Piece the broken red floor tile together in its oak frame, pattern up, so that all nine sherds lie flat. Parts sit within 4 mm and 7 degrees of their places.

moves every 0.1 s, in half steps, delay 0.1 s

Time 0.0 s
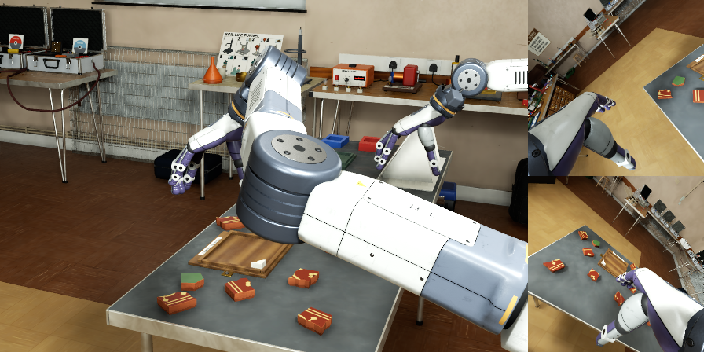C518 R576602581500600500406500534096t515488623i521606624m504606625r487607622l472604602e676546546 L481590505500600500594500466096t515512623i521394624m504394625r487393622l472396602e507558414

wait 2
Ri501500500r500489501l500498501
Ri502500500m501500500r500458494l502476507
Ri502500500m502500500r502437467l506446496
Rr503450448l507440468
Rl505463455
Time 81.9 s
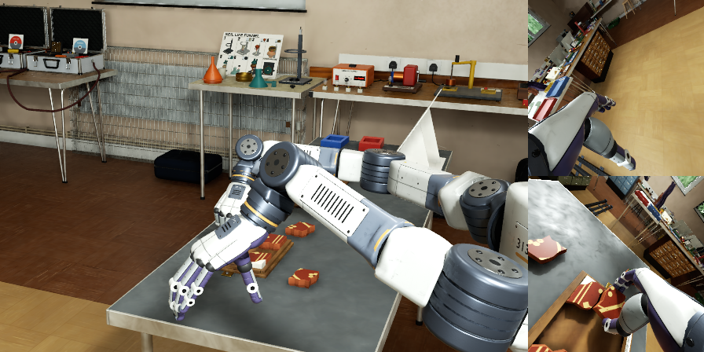C518 R486660612496600502468501405056t515511624i523582625m506581625r490543556l478542551e569614613 L485620466500600500596500528096t515512623i521394624m504394625r487393622l472396602e559586408

hold
R500498500502498501500
hold
hold
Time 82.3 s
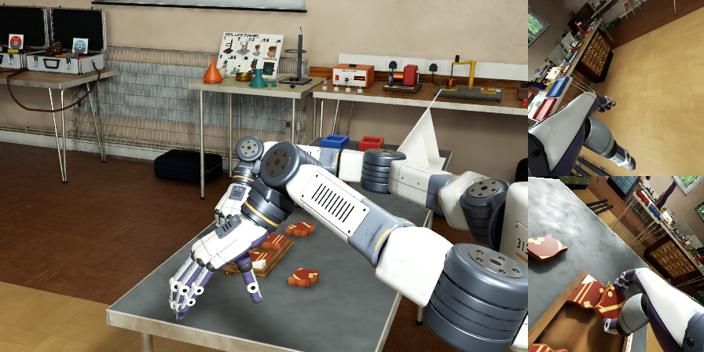C518 R486660612495600503469501405056t515511624i523582625m506581625r490543556l478542551e569614613 L485620466500600500596500528096t515512623i521394624m504394625r487393622l472396602e559586408

R500500500
R497502500
R496504499
hold
R499504502t500523497i500488499
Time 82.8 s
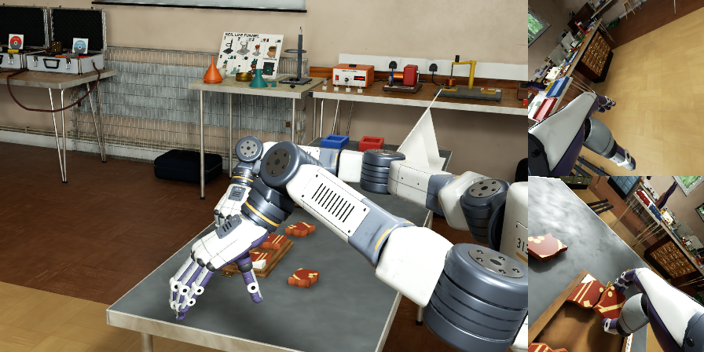C518 R485661612495600503469501405056t515511624i523582625m506581625r490543556l478542551e569614613 L485620466500600500596500528096t515512623i521394624m504394625r487393622l472396602e559586408

R499506502
R500508500
R501506498
R501506498
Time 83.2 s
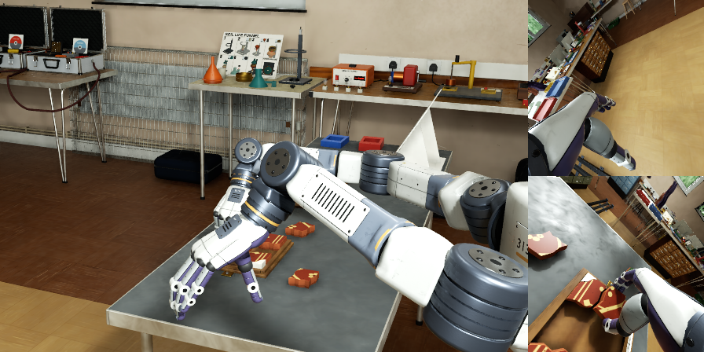C518 R485662612495600503468501405056t514511624i524581625m507582625r490543556l478542551e569614613 L485620466500600500596500528096t515512623i521394624m504394625r487393622l472396602e559586408

R502506501
R502508501
R500508500
R500508500
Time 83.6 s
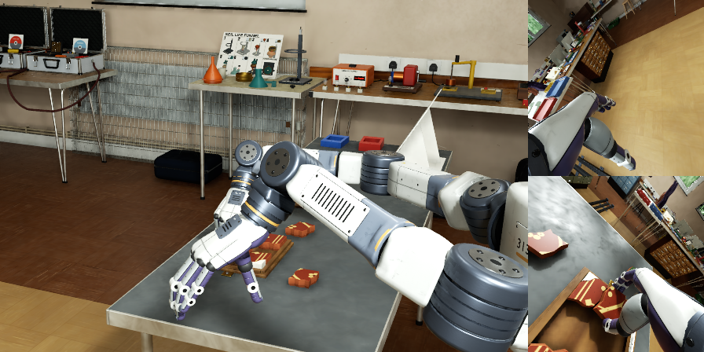C518 R485664612495600503469501405056t514511624i524581625m507582625r490543556l478542551e569615613 L485620466500600500596500528096t515512623i521394624m504394625r487393622l472396602e559586408

R500508500
R500508500t503523497
R500506500
R500506500
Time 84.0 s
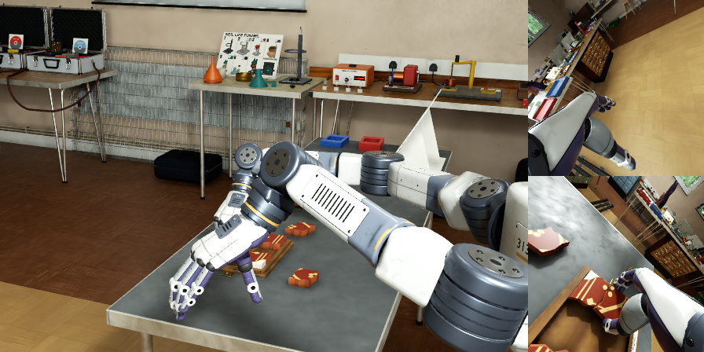C518 R485665612495600503469501405056t514511624i524582625m507582625r490543556l478542551e569615613 L485620466500600500596500528096t515512623i521394624m504394625r487393622l472396602e559586408

hold
hold
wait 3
R500500497
hold
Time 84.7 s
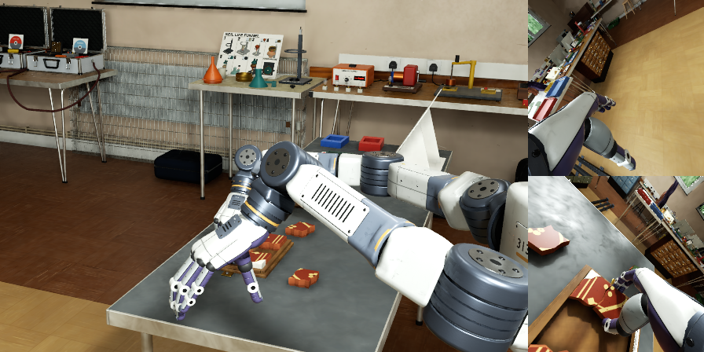C518 R485666612495600503469501405056t515511624i524582625m507581625r490543556l478542551e569615613 L485620466500600500596500528096t515512623i521394624m504394625r487393622l472396602e559586408

R500500497
R498500499
R498502499
hold
hold
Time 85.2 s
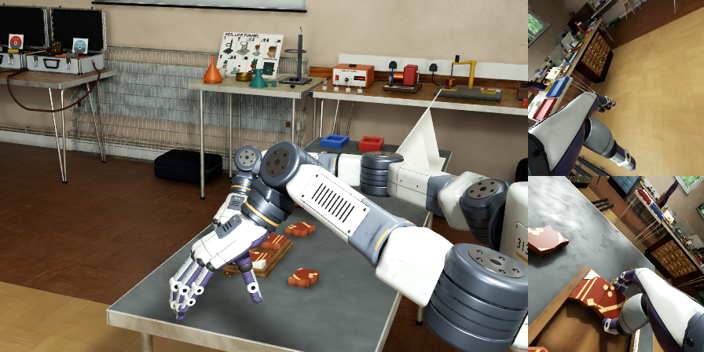C518 R485666612495600503468501405056t515511624i524581625m507581625r490543556l478542551e569615612 L485620466500600500596500528096t515512623i521394624m504394625r487393622l472396602e559586408

R500502500
hold
R500504500
R500504500500500500500
R500500500
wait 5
Rt501517498i499492499m500492498
Rt500505500i500498500m500498500
Rt500499500i500501500m500501500
Rt500499500i500502500m500502500
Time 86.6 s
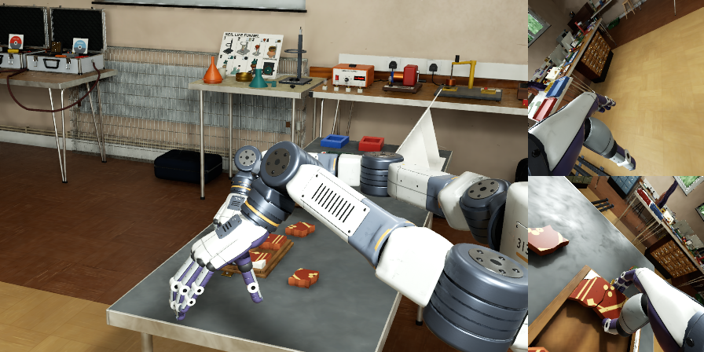C518 R485666612495600502469501405058t515509624i524582625m507582625r490543556l478542551e569615612 L485620466500600500596500528096t515512623i521394624m504394625r487393622l472396602e559586408

Rt500499500
Rt500498500i500503500m500503500
Rt500494500i500507500m500506500r500499502l500499501
Ri500508500r500498504l500499502
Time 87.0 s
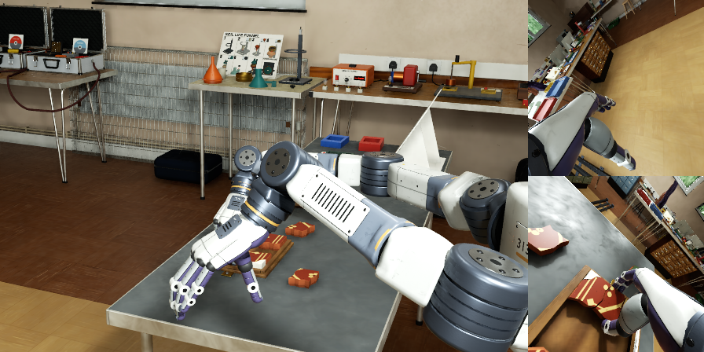C518 R485666612495600503469501405063t515507624i524585625m507585625r490543556l478542551e569615612 L485620466500600500596500528096t515512623i521394624m504394625r487393622l472396602e559586408

Rt500497500i500504500r500497505l501498505
Rr500499506l501499503
Rt500501500l501499505
R500494500r500501503l500499504
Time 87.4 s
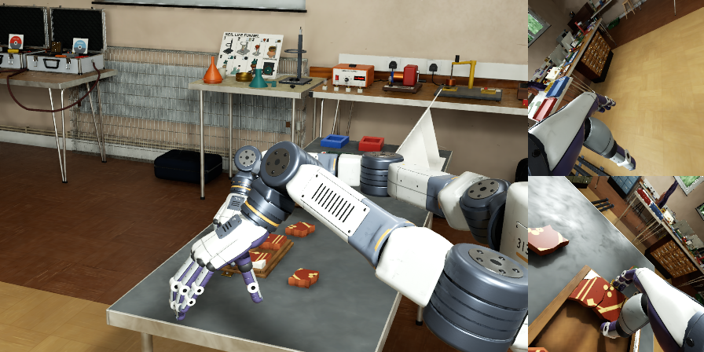C518 R485666612495600503469501405072t515503624i524591625m507589625r490541562l478540555e569615612 L485620466500600500596500528096t515512623i521394624m504394625r487393622l472396602e559586408

R500486500r500500502l500499503
R500474500r500500502
R500468500l501500501
R500476500r500499501
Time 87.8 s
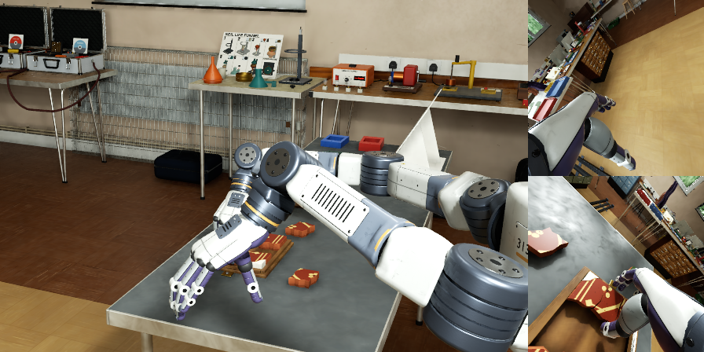C518 R485663612495600503468501405072t515503624i524591625m507589625r490541565l478539559e569615613 L485620466500600500596500528096t515512623i521394624m504394625r487393622l472396602e559586408

hold
hold
R500500500
R500488500
